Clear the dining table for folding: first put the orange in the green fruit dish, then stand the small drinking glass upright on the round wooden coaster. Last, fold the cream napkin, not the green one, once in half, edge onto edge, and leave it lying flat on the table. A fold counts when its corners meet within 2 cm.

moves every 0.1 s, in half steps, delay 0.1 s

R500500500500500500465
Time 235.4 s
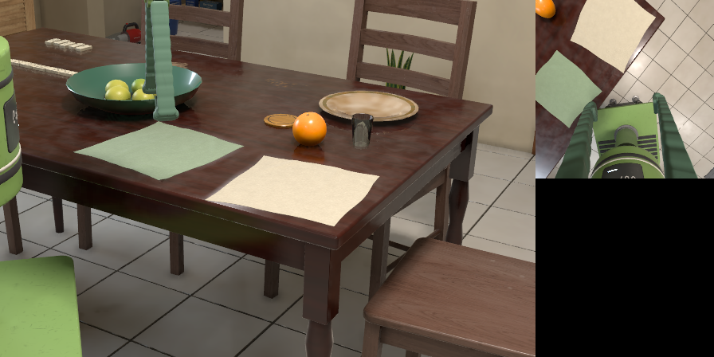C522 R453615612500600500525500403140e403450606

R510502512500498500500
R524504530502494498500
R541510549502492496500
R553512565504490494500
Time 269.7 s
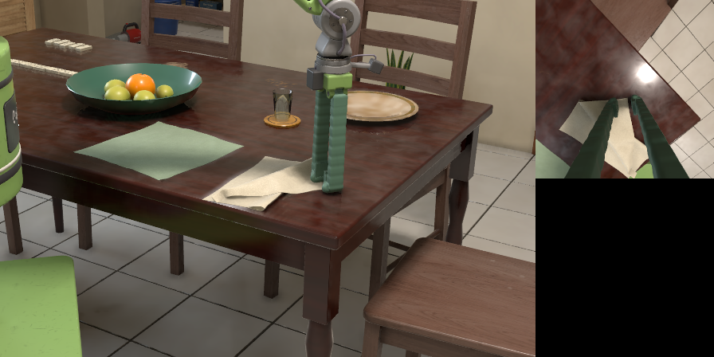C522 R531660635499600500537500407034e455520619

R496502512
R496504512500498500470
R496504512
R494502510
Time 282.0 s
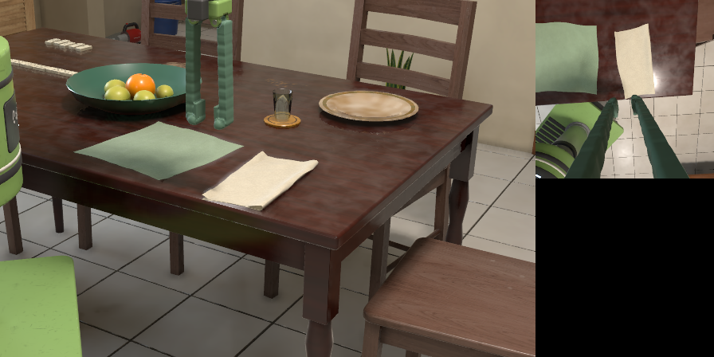C522 R474626623500600500589500455034e421463612

done
